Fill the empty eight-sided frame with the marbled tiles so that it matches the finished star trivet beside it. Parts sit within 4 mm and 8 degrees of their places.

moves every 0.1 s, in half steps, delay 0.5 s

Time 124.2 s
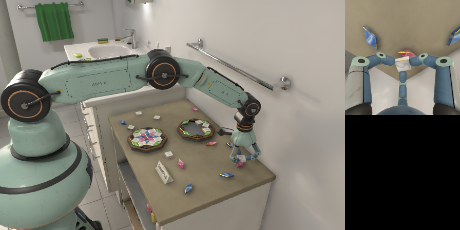C531 R563676455504600501576496564032t500474632i521512631m480512632e488570434

R431500600500516503500
R433504598502516504500
R441510587503514503500
R454514566501510501500
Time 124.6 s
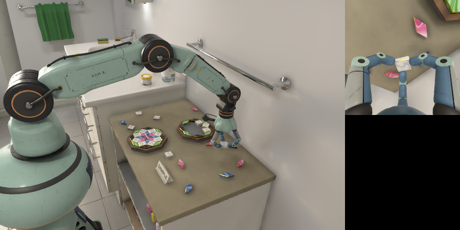C531 R548676476502600499584498554032t500474632i521512632m480512632e482564446

R468514544501508501500
R484510523
R495506512t500505497m505494496
R500504503
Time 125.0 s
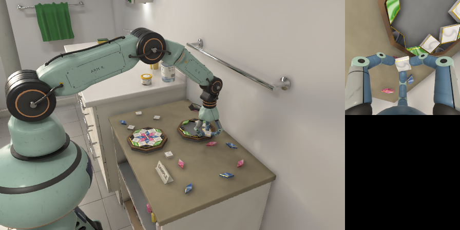C531 R534677497501600500590499544032t500474632i521512632m480512632e475563458

R500504500
hold
hold
hold
